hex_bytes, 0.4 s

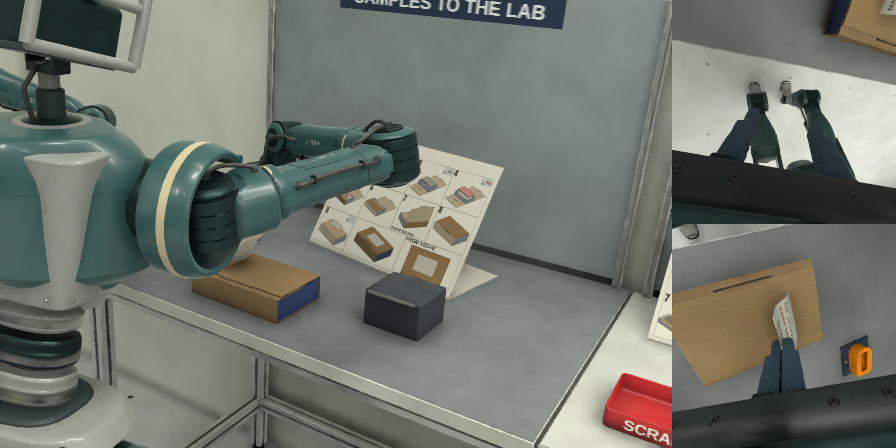R -132 517 1375, -28 94 19, -78 -34 52, 0. L -388 516 1321, 20 97 -14, 81 -25 -53, 55. Base. Camera 665, 2 34 94, 100 -6 0

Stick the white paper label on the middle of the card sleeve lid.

7FD6B288A800800800FF7800800800800800800800800800800
